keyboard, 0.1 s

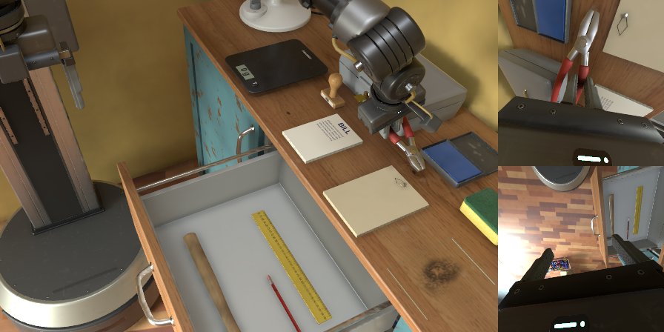R -293 406 492, 0 100 0, 90 0 43, 110. L 280 611 686, 25 91 35, -86 37 -36, 14. Camera 904, 0 72 69, 100 0 0

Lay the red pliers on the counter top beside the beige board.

L> d1 f5 k4 q1 x14
